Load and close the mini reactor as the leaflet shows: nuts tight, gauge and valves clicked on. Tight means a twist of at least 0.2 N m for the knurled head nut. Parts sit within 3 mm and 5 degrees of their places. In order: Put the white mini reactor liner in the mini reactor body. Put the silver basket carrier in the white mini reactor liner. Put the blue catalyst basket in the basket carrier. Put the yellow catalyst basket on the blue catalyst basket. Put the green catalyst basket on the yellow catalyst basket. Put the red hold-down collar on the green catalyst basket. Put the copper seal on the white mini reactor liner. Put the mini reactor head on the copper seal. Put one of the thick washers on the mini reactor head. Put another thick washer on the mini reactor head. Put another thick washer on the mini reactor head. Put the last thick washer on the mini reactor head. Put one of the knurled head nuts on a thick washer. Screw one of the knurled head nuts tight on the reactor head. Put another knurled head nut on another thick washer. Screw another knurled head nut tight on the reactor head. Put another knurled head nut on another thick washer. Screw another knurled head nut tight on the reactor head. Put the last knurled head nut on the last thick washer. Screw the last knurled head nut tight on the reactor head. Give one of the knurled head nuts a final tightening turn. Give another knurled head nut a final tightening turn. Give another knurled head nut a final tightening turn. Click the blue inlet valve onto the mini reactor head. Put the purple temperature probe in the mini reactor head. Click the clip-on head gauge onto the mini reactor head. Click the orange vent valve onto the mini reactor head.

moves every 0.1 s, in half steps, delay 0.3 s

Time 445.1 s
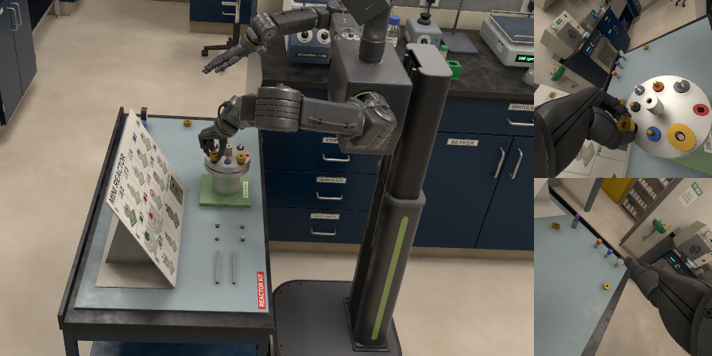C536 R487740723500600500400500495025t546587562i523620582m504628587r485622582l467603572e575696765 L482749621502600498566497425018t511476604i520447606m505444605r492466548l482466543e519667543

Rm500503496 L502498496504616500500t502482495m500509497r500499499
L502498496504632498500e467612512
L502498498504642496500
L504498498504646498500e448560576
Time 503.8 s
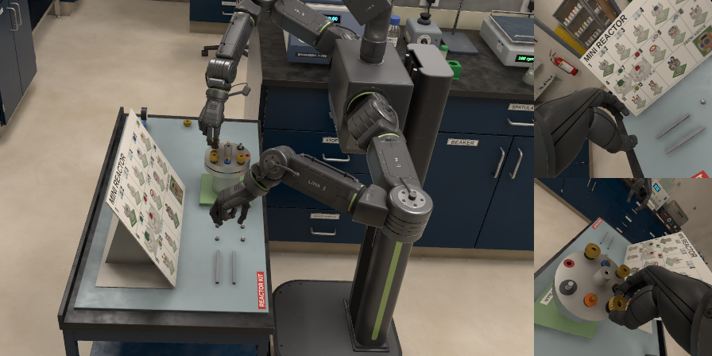C536 R480749639499600502474501404018t514520604i520552605m505551605r492536547l482535543e509670722 L497740538500600500600500505033t512483604i520438606m505438605r492466555l482467550e588702507

R502500504498608502500
R502498504498630504500e467552473
R502498504498642504500e461532436
R502498502498646504500e464490391
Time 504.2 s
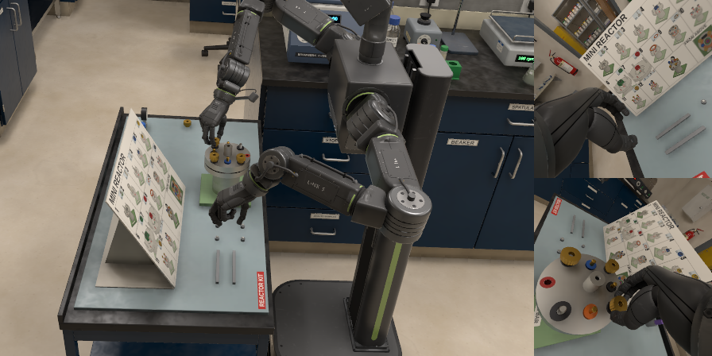C536 R481749639501600502437502422019t511521604i520552606m505552605r492536547l482535543e510665720 L497740538500600500600500505033t512483604i520438606m505438605r492466555l482467550e588702507

R504500502498646502500e478450354
R504500502500646502500e494430334
R504500504502646502500e513424324
R504500504504646502500e525436328
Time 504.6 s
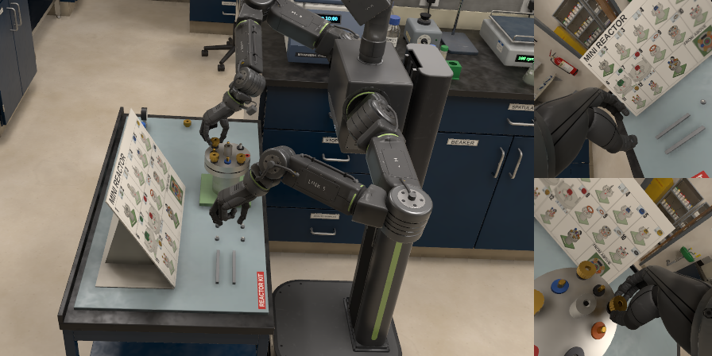C536 R480749639501600500401501487019t512521604i520552606m505552605r492536547l482535543e505670713 L497740538500600500600500505033t512483604i520438606m505438605r492466555l482467550e588702507

R504498502502646502500t504516496i498490497m500491497
R504498500502616502500t502508499i499495499m500496499e508498409
R504500500t500501500i500501500m500501500
R504500500502500500500t500499500i500501500
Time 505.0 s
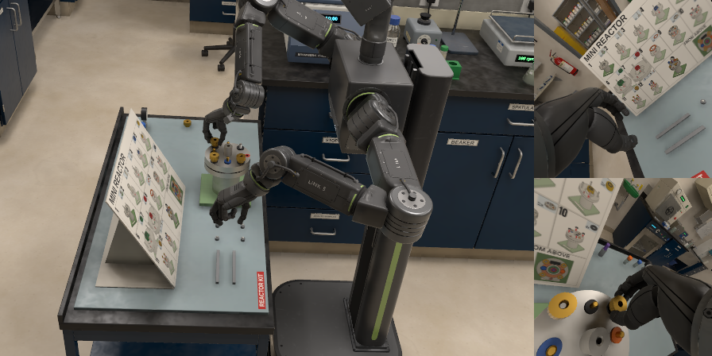C536 R480749640500600500421501562019t512521604i520552605m505552605r492536547l482535543e505659687 L497740538500600500600500505033t512483604i520438606m505438605r492466555l482467550e588702507

R504502500500436498500t501499500i500502500m500501500e510478517
R504500500500390498500t501498500i500503500m500502500
R506500499500368498500t501497500i500504500m500503500e501488586
R506498499500360500500t501496500i500507500m500508499r500500501l500499503e491512622
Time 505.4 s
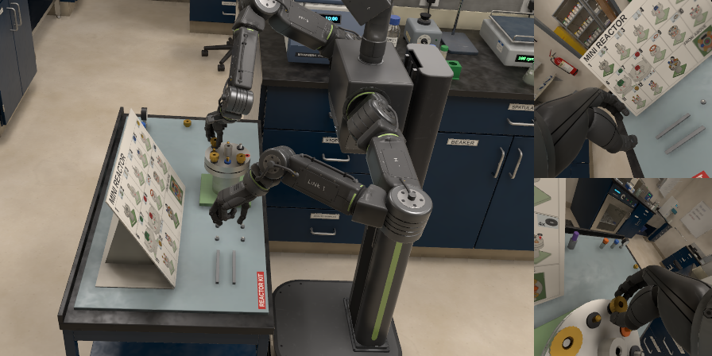C536 R480749639499600500446499584022t510519604i520553606m505554606r492536547l482535543e507658676 L497740538500600500600500505033t512483604i520438606m505438605r492466555l482467550e588702507

R506498499500356500500t501499500m500506499r500498505e490536646
R504498502500356500500t501501500r500500504l500498505e494558664
R504498502500356502500r500499502l500499503e504572665
R504498504498356502500r500500502l500500502e516568649
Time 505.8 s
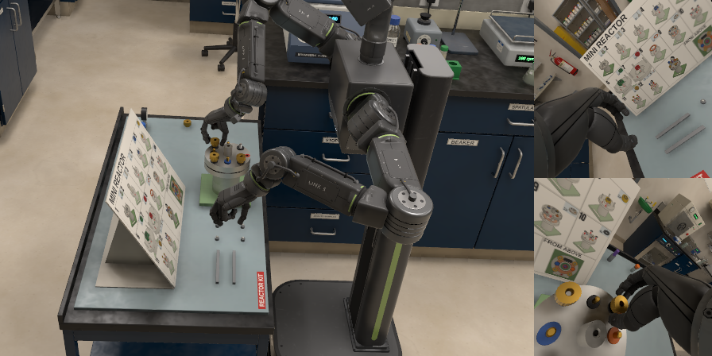C536 R480749639501600500404500528031t512515604i520559606m505560605r492535548l482534544e507655687 L497740538500600500600500505033t512483604i520438606m505438605r492466555l482467550e588702507

R502500504498356502500t500501500m500499500r499500503l501500501e523554620
R502498504498370502500l501500502e522520570
R500498504496390500500r500500502
R498496502496408500500e508484503
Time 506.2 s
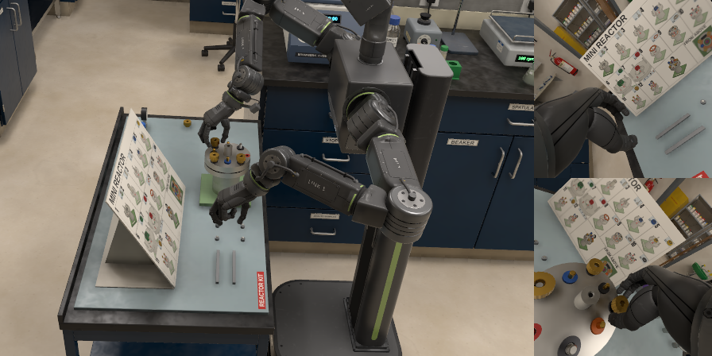C536 R481749639501600502413502451032t513517604i520561606m505562605r492534552l482533548e507664712 L497740538500600500600500505033t512483604i520438606m505438605r492466555l482467550e588702507

R494496499496418502500e496540523
R494496499496410502500r500499501e487614548
R498498502498398500500
R503498508498380498500
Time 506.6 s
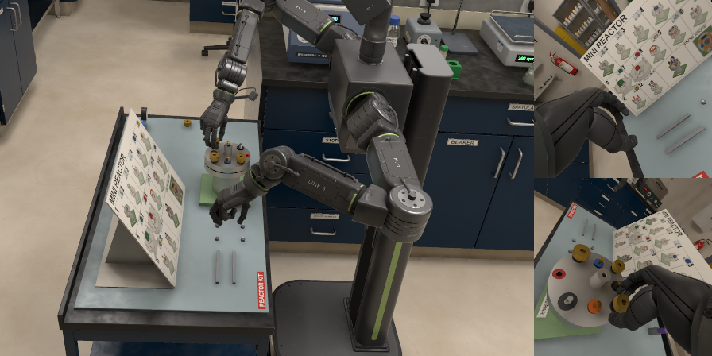C536 R482750639501600502457502410031t513517604i520561606m505561605r492534555l482533550e510665720 L497740538500600500600500505033t512483604i520438606m505438605r492466555l482467550e588702507

R505496506498368498500i500497499
R506496501496358498500t500505500i500493499m500496500
R506496499496356498500e456542408
R504498500498382498500t500505500m500496500e464512413
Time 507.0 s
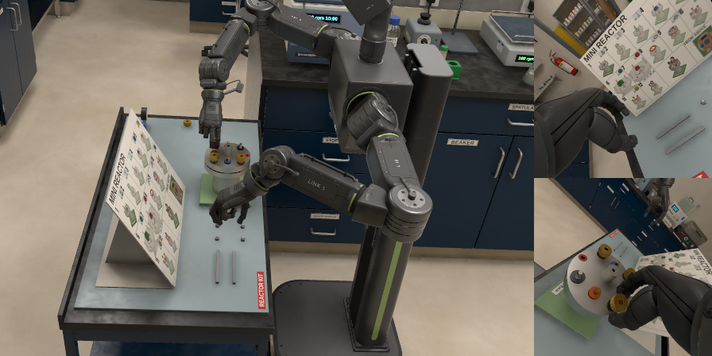C536 R481750639499600503512503401031t513517604i520561606m505561605r492533556l482533550e508682725 L497740538500600500600500505033t512483604i520438606m505438605r492466555l482467550e588702507

R502498500498424498500t500505500i499501500m500496500
R502498502t500499500m500496500
Rm500498500
Rt500508498i500496500m500498499r500500499
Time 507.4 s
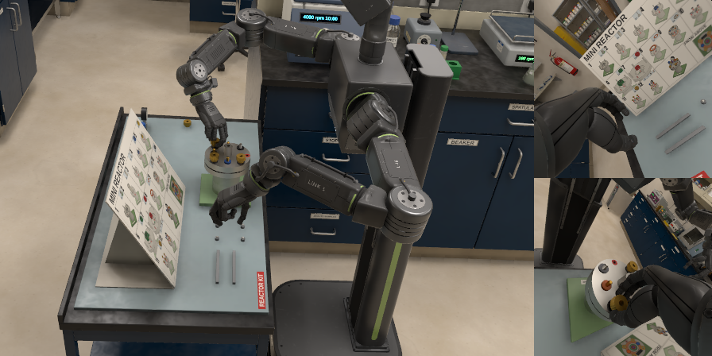C536 R481749639500600500574500433023t513521605i520556605m505557605r492533556l482533550e502691715 L497740538500600500600500505033t512483604i520438606m505438605r492466555l482467550e588702507

Rt501515497i500494499m500495498r500500497l500500498
Rt500510498i500496499m500497498
Rt500509498m500496498r500500497
Rt500511497i499496499m500495498l501500498
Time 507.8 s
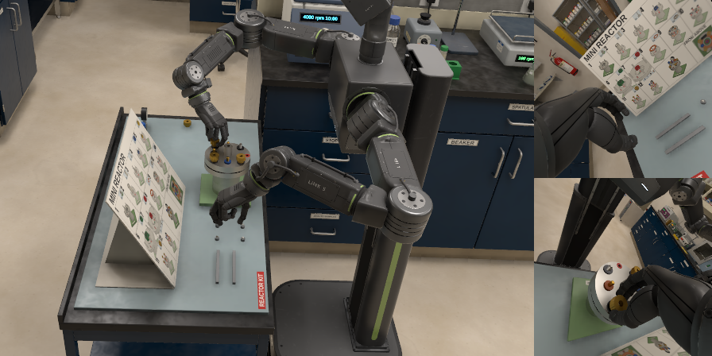C536 R481749639500600500581500441021t513522605i520555605m505555605r492533555l482533550e501691711 L497740538500600500600500505033t512483604i520438606m505438605r492466555l482467550e588702507

Rt501513497i499495499m500494498r500500498
R504498502r500500498l501500498
Rr500500498l500500498
Rt501513496r500500498
hold
Rt501515495i499494498m499493497r500501498l500501498
Rt501517495i499493498
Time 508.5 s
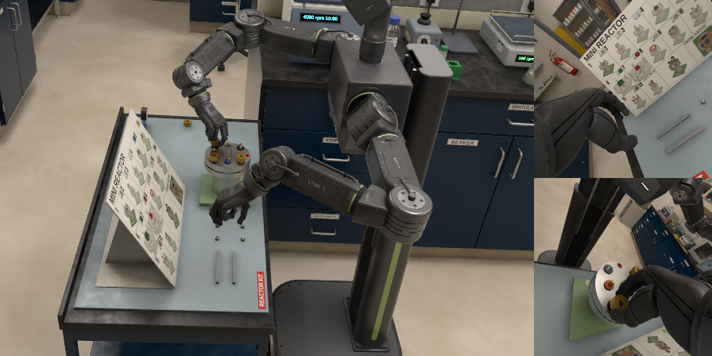C536 R481749639500600500581500441020t513522605i520555605m505555605r492533550l482533545e501691711 L497740538500600500600500505033t512483604i520438606m505438605r492466555l482467550e588702507

Rt501518495m500492497
R504498502500510500500r500501499l500501499
R504498500500548500500e511486531
R504498500500592502500
R504498500500624502500e537460578
R504498500498636500500t502518494r499501500
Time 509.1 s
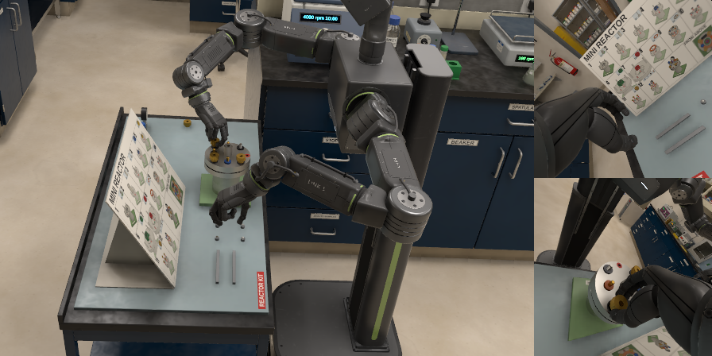C536 R481749639500600500579500439019t513523605i520554605m505555605r492535547l482535543e501691711 L497740538500600500600500505033t512483604i520438606m505438605r492466555l482467550e588702507

R504498500496632500500e537418546
R504498498496626500500
R504498498496608500500
R504498500496588500500e523358431
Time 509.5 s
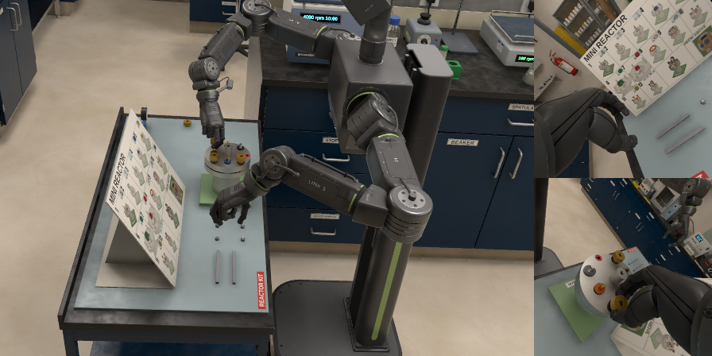C536 R481749639499600502526502403019t512523604i520554605m505555605r492535547l482535543e505685722 L497740538500600500600500505033t512483604i520438606m505438605r492466555l482467550e588702507

R506498499496570498500e516402442
R506498499498562498500
R504498500498560500500t505519494e494532521
R502498502500578502500
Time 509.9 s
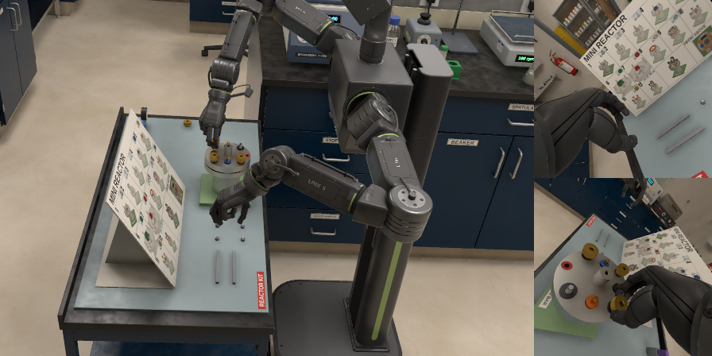C536 R481749639499600501468501405019t512522604i520553605m505555605r491536547l482535543e510666720 L497740538500600500600500505033t512483604i520438606m505438605r492466555l482467550e588702507

R498498502500604504500
R498496502498628504500e469548471
R498496500498640504500t505516495m499489496e462526432
R498496500498644504500e466488389
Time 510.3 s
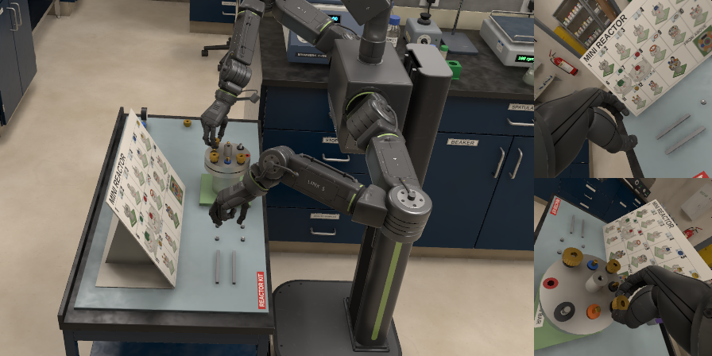C536 R482750639501600501436502423018t511524604i520553605m505556605r491536547l482535543e510665719 L497740538500600500600500505033t512483604i520438606m505438605r492466555l482467550e588702507

R500498500500646504500e478450352
R500498502502646504500e494432332
R502498504504646504500e515424321
R502498504504646502500i498492498m500490497e526438332
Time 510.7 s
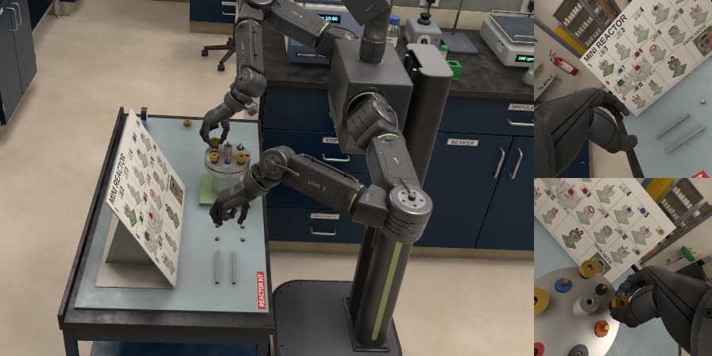C536 R481750639502600499401502487018t514525604i520554605m505556605r491536547l482535543e505670712 L497740538500600500600500505033t512483604i520438606m505438605r492466555l482467550e588702507

R502496504502646502500t501514496i499493498m500491497
R502496504502616502500t500506499i499497499m500496499e509500413
R504496502t499500500i501500500m500501500
R504496502502500502500t499499500i500501500m500502500
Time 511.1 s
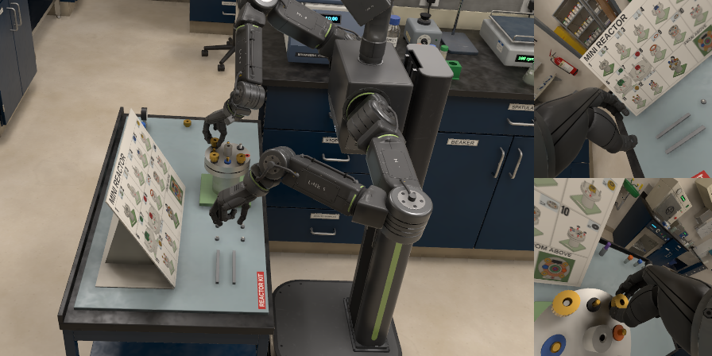C536 R481750639501600499422501562018t515525604i520555605m505555605r491536547l482535543e505659686 L497740538500600500600500505033t512483604i520438606m505438605r492466555l482467550e588702507

R504496502500436502500t499499500i500502500m500502500e510476517
R504496502500390500500t500499500i500502500m500502500
R504498502500366500500t500497500i500503500m500503500e501486586
R504498500500358498500t499497499i500503500e484526632
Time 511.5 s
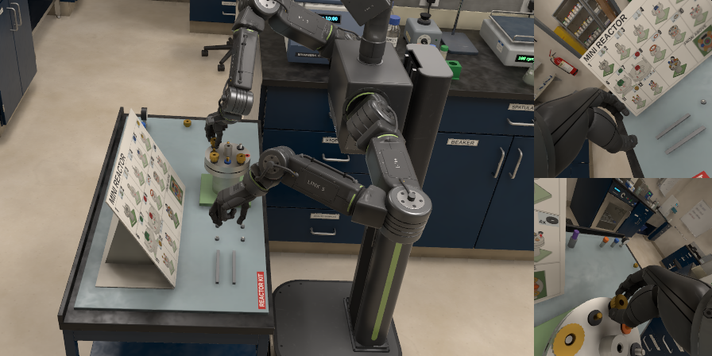C536 R481749639500600500446500584022t515522604i520556605m505557605r491536547l482535543e507658676 L497740538500600500600500505033t512483604i520438606m505438605r492466555l482467550e588702507

R504498500500356500500e486544652
R502498500498356500500t499498500r500500503l500499503e495550659
R504498502498354502500t499499500i500501500r500499503e509556656
R504496502498354502500r500499506l500498505e518562645
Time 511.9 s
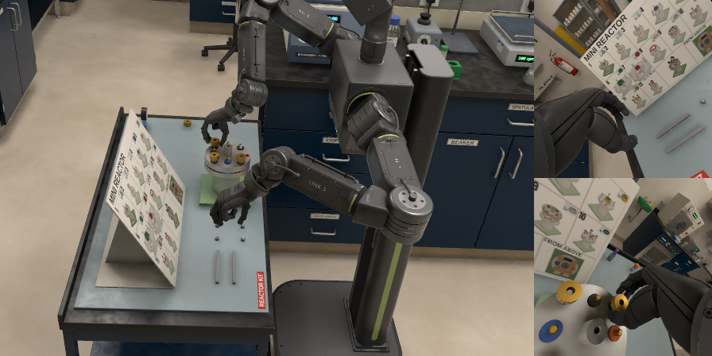C536 R481749639501600500404501529028t515519604i520559605m505560605r491536547l482535543e507656687 L497740538500600500600500505033t512483604i520438606m505438605r492466555l482467550e588702507

R504498504498354502500t499499500m501501500r500499504l500500503e522564626
R502498504498368502500r500499504l500500502e520548590
R500498504496384502500r500500502l501500501
R496496502494400503500l501500501e508510521
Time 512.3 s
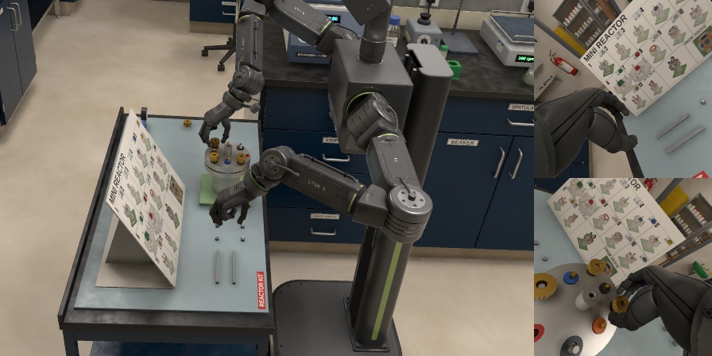C536 R482749638502600501412502452030t514518604i520560605m505560605r491534552l481533547e507664711 L497740538500600500600500505033t512483604i520438606m505438605r492466555l482467550e588702507

R494496499496406502500r500500501e497556528
R494494499496400502500l500500501
R500496502496388500500
R503498506496374498500
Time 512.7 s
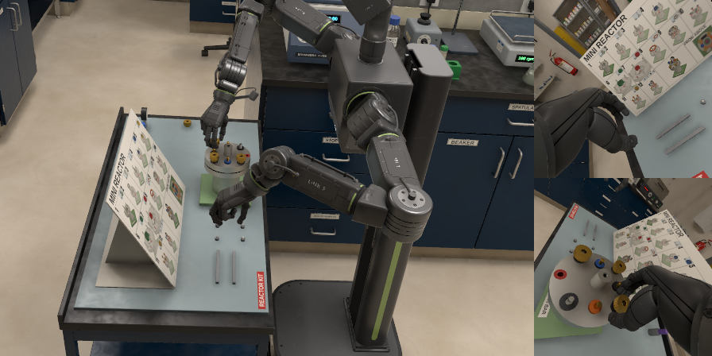C536 R482750639501600502459502409031t513517604i520560605m506561605r491534555l482533549e510668722 L497740538500600500600500505033t512483604i520438606m505438605r492466555l482467550e588702507

R504498504496364498500t499502500i500498500m500497500l500499501
R506496501496358498500t499504500i500495500m500495500e460562428
R506496499496362498500m500495500e458534408
R504496500498398498500t500503500i500495500m500495500
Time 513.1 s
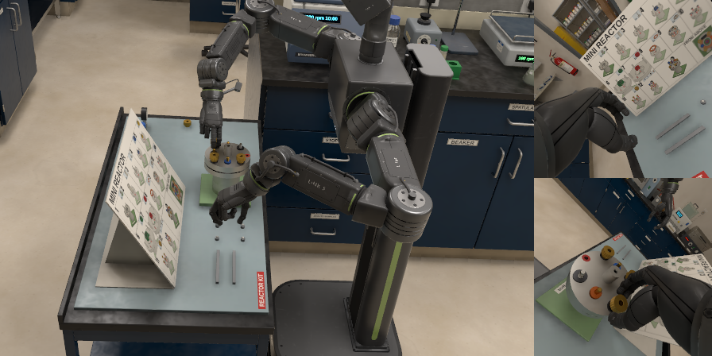C536 R481749639500600502518502402031t513517604i520560605m506561605r491534555l482533549e507684725 L497740538500600500600500505033t512483604i520438606m505438605r492466555l482467550e588702507

Rt500499500i500495500m500495500l501500500
R504498502500476500500i500495500m500495500
Rm500497500
Rt500508499i499498499m500498499
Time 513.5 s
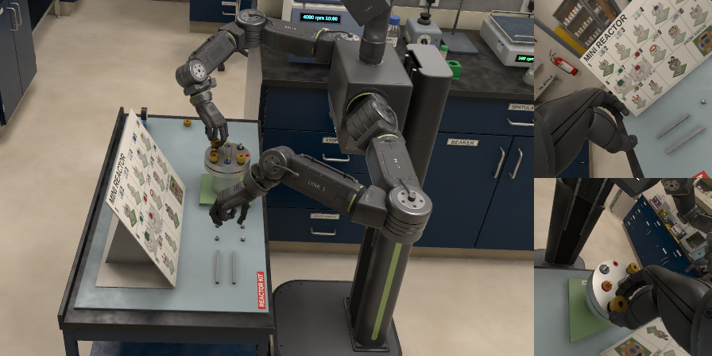C536 R481749639500600500576500435023t513519604i520555605m506555605r491534555l482532550e502692714 L497740538500600500600500505033t512483604i520438606m505438605r492466555l482467550e588703507

R500500502t501516497i499496498m499496497r500500498l500500498
Rt502520494i498493497m499493496
Rt502518495r500500497l501500498
R502498502500524500500t502518495i499491497m500492497l501501498
